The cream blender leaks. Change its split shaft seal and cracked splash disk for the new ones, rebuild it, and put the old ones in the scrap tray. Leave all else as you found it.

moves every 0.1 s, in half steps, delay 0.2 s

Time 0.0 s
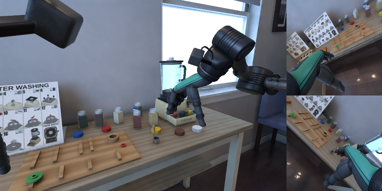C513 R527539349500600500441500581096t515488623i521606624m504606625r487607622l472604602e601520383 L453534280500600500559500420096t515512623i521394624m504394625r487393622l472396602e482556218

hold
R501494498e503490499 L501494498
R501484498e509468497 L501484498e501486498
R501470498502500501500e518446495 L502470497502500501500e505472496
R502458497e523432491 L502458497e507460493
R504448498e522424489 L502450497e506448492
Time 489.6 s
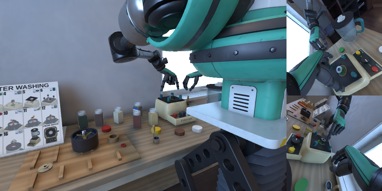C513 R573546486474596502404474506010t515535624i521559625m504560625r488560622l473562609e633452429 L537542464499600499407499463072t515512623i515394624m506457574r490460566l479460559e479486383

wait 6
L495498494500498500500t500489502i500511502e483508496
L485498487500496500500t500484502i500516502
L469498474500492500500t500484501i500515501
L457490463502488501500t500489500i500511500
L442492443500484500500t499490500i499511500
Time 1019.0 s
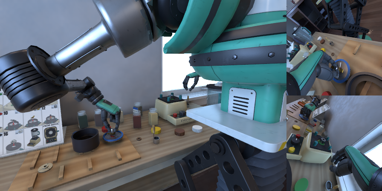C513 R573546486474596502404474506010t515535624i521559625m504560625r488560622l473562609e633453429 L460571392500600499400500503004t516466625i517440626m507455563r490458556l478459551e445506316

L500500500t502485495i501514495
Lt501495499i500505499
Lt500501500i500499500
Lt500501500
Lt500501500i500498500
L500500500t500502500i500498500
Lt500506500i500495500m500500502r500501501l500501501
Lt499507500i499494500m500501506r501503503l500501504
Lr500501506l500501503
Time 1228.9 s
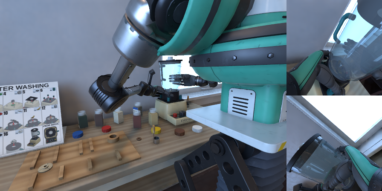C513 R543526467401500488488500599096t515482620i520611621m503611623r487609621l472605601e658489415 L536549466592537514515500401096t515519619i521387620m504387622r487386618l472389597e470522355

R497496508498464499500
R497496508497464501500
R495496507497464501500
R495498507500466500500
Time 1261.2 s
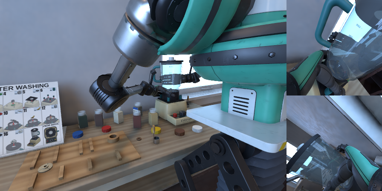C513 R541527471448500415415500552096t515470612i521620615m503621616r488622612l472617593e616490432 L538548465592538513514500401096t515519619i521387620m504387621r488386618l472389597e470522355

R497496491t499500500
R497498491
R496496492t500499499
Rt500499499
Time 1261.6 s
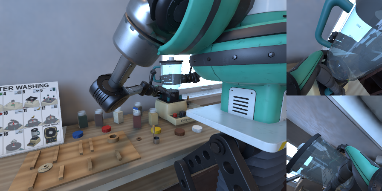C513 R540526470448500414414500552096t514470612i521620615m503621616r488622612l472617593e618489432 L538548466592538513514500401096t515519619i521387620m504387621r488386618l472389597e470522355

hold
Rt500499500
Rt501499500
hold
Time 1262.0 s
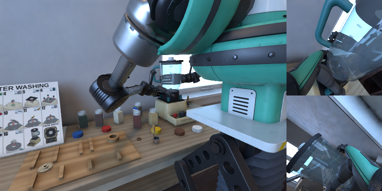C513 R540526470448500414414500552096t513468610i521620615m503621616r488622612l472617593e618489432 L538548466592538513514500401096t515519619i521387620m504387621r488386618l472389597e470522355

Lt500498501i500501501m500502501r500502501l500502501
Lt500493504i500507504m500507504r500508504l500507505
Lt500489505i500511505m500512504r500512504l500510506
Lt500489504i500513504m500512502r500511502l500509506
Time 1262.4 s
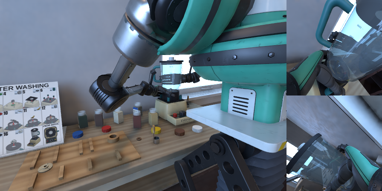C513 R540526470448500414414500552096t513467610i521620615m503621616r488622612l472617593e618489432 L538548466592538513514500401096t515517621i521389622m504390623r488389619l472392599e470522355

Lt500494502i500502501m500499500r500503501l500501500
Rt502500500 Lt501474505i499510503m500502501r500499500l500496498
Lt501454503i499520504m500508501r500501501l500497498
Lt502447500i499528505m500513501r500507501l499500500
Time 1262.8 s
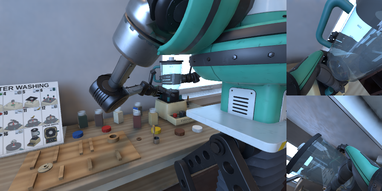C513 R540526470448500414414500552096t514467610i521620615m503621616r488622612l472617593e618489432 L538548465592538514514500401096t515512623i521393623m504395625r488397622l472396602e470522355

Li499528505m500513501r500508501l500503502
R500500500 Lm500514501l500501500
Lr500508501
Lr500507501l500504502
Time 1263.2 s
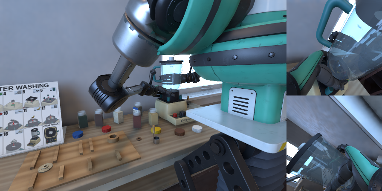C513 R540526469448500414414500552096t514467610i521620615m503621616r488622612l472617593e618489432 L538548465592538514514501401096t515508624i521394624m504396625r488398622l472394601e470522355

hold
Rt500502501 Lr500506501l500503502
Rt500505504i500496504m501495504r500494504l500495505
Rt500506505i500490507m501489507r500488507l500489508
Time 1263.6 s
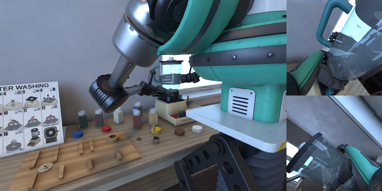C513 R540526469448500414414500552096t515467610i521620615m503621616r488622612l472617593e618489432 L537548466592538514514501401096t515508624i520394624m504396625r487398622l472397603e470522355

Rt500499499i500487508m500488507r500487508l500489508 Lt501451499i500529505r500507501l500501501
Rt500497497i500486507m500487505r500488505l500492505
Rt500505502i500497501m500501499r500496502l499501500
Rt500510506i500497500l499504498
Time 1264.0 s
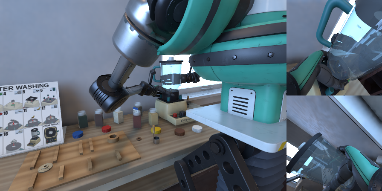C513 R540526470448500415415500552096t515467611i521612622m504609624r488608621l473603603e618489432 L537548466592538514514501401096t515509624i521394624m504396625r487398622l472397603e470522355

Rt500510506i500496501l499505497
Rt499503502i500495501m500500499l500501499
Rt499500500i499494501m500499500
Ri499494501l500501500
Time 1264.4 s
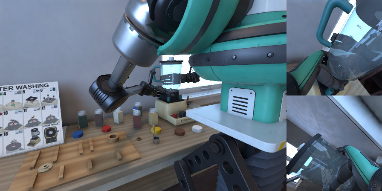C513 R540526470448500415415500552096t515476616i521613621m504612621r488608621l472605602e618489432 L537548466592538514514501401096t515509624i521394624m504396625r487398622l472397603e470522355

R503500495
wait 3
R503502495500502500500
R503502495500508500500 Lt501451499l501500500
R505500493500512500500
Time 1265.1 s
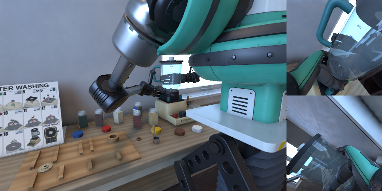C513 R540526470447500415415500553096t515475616i521613621m504611622r488608621l472606601e618489432 L537548466592538514514501401096t515509624i521394624m504396625r487398622l472397603e470522355

R507500493500514500500
R505500493500514500500
R505502493500514500500 Lt501452499i499528504l501500500
R505502493500514500500
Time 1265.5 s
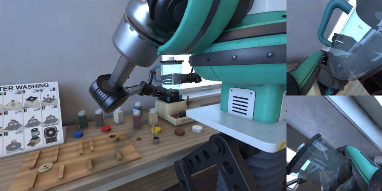C513 R540526470440500420420500560096t515475616i521613621m504611622r488608621l472606601e626486432 L538548466592538513514501401096t514508624i521394624m504396625r488398622l472396603e470522355

R505502493500516500500
R506500492500518500500
R504500491500518500500 Lr500508502l500499500
R504502491500518500500
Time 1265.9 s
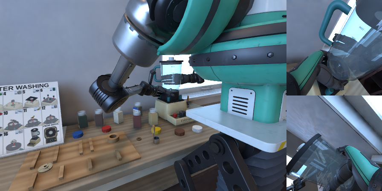C513 R541526470431500427427501569096t515475616i521613621m504611622r488608621l472606601e633485430 L538548466592538513514501401096t514508624i521395624m504396625r488398622l472396602e470522355

R504502491500518500500
R504500491500520500500
R504500491500520500500
R504500491500520500500
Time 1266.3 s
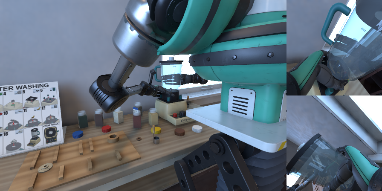C513 R541526470421500438438501579096t515475616i521613621m504611622r488608621l472606601e640484428 L538548466592538513514501401096t514508623i521395624m504396625r488398622l472395602e470522355

R504500491500520500500
R504500491500522500500
R504500491500522500500
R502500489500522500500
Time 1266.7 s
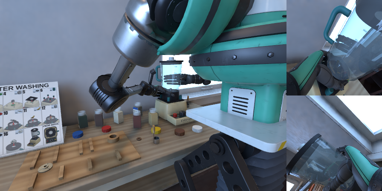C513 R542526469413500450450501587096t515475616i521613621m504611622r488608621l472606601e647484424 L538548466592538513514501401096t514508623i521395624m504396625r488398622l472395602e470522355

R502500489500522500500i501495501 Lt502452500m500514501r500509502
R501500488500522500500e525508481
R501500488500522500500e522510481
R501500488500524500500e522516481
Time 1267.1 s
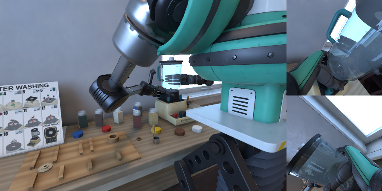C513 R542526469407500462462501593096t515475616i521613621m504611622r488608621l472606601e652486420 L538548466592538513514501401096t514509623i521395624m504396626r488398622l472395602e470522355

R501500488500524500500
R500500490500524500500
R500498490502524501500
R501498488502524501500
